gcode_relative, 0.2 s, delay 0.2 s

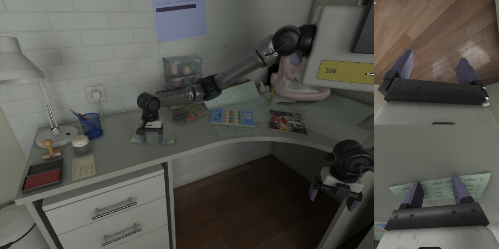R 345 -694 763, 0 0 -100, 34 -94 0, 64. L 379 -7 731, 0 0 -100, 0 100 0, 94. Camera 978 -250 1263, -80 -35 -49, -40 92 0

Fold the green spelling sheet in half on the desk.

T1 G91 G1 X0.0 Y0.7 Z-0.9 A0.0 B0.0 C0.0 S61.0
